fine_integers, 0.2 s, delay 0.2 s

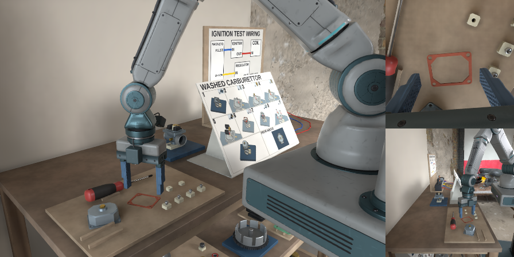R 394 327 50, 0 0 -100, -83 -55 0, 80. Base. Camera -223 633 407, 77 -57 -30, -60 -80 0
39390,32714,4961,-27676,14863,-42,7951,0,0,0

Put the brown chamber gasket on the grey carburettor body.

39303,32815,4255,-27654,14875,-17,7951,-7,4,-4
